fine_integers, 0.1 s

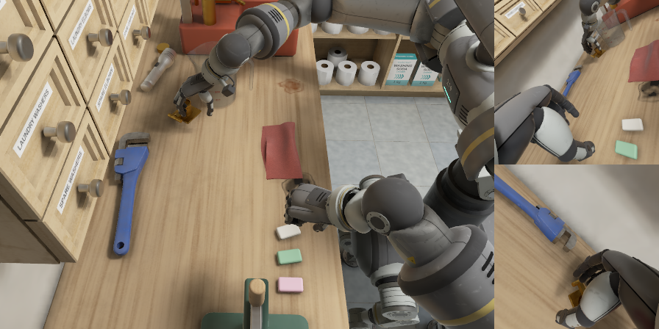R 754 -92 75, 0 0 -100, 100 0 0, 51, tips 13 8 105, 18 71 105, 3 72 105, -10 72 102, -23 74 92. L 519 270 187, 8 -6 -99, -81 57 -11, 25, tips 13 -13 104, 13 -66 105, 5 -36 62, -8 -34 55, -18 -33 50. Camera 606 612 773, 2 -61 -79, -100 -3 0
75424,-9179,7473,22221,22184,49,5128,1273,758,10470,1763,7122,10505,339,7170,10531,-1040,7185,10222,-2275,7397,9163,51916,27019,18663,-14260,27438,-1481,2533,1265,-1323,10421,1260,-6597,10508,501,-3636,6243,-842,-3381,5516,-1811,-3276,5014

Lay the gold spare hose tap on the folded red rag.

75567,-9319,7274,22343,22023,-115,5140,1285,727,10471,1759,7059,10512,340,7187,10533,-1043,7169,10221,-2270,7384,9166,51969,27019,18509,-14272,27460,-1472,2523,1247,-1281,10420,1265,-6579,10507,502,-3637,6254,-847,-3370,5500,-1757,-3279,4955
